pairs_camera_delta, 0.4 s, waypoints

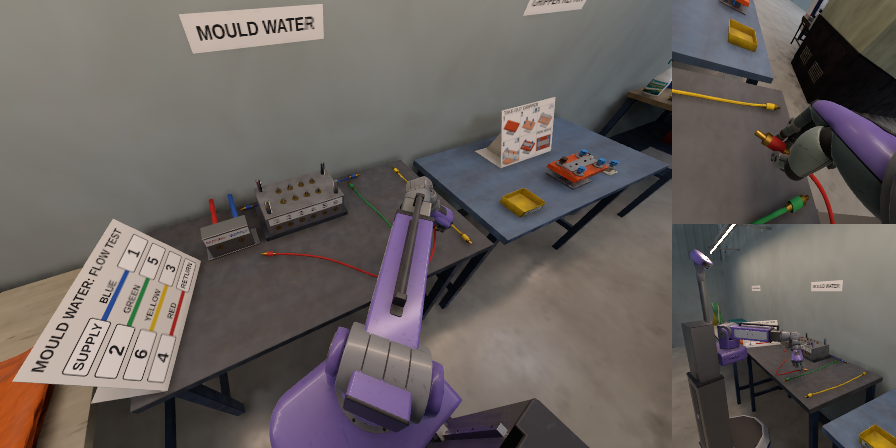R 373 9 936, 1 57 82, 98 14 -11, 11, tips 16 35 122, 23 62 123, 7 59 123, -8 29 64, -17 31 56. Base. Camera 808, 0 -67 -75

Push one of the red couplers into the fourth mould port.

position x=-120 y=-18 z=+22 rotation rx=+0.0 ry=-8.6 rz=-6.2 grip=-11 thumb thumb_x=+2 thumb_y=+24 thumb_z=-11 index index_x=-2 index_y=-15 index_z=-4 middle middle_x=-1 middle_y=-12 middle_z=-6 ring ring_x=+0 ring_y=+0 ring_z=-1 little little_x=+1 little_y=+0 little_z=+1
